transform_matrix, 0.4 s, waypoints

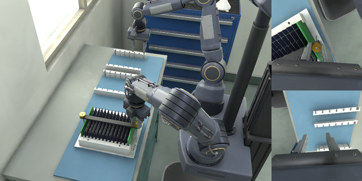R 452 -328 180, 0 0 -100, 100 -1 0, 50. L 363 128 123, 0 0 -100, -85 53 0, 27. Base. Camera 196 908 1058, 16 -72 -68, -98 -22 0
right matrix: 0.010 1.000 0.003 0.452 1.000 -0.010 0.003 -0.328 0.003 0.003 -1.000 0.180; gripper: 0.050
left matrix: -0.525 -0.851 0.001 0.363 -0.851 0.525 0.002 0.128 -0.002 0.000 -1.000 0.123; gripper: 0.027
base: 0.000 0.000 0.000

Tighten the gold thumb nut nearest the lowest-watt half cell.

right matrix: 0.010 1.000 0.003 0.452 1.000 -0.010 0.002 -0.328 0.002 0.003 -1.000 0.180
left matrix: -0.556 -0.831 0.000 0.363 -0.831 0.556 0.001 0.129 0.000 0.001 -1.000 0.123; gripper: 0.036
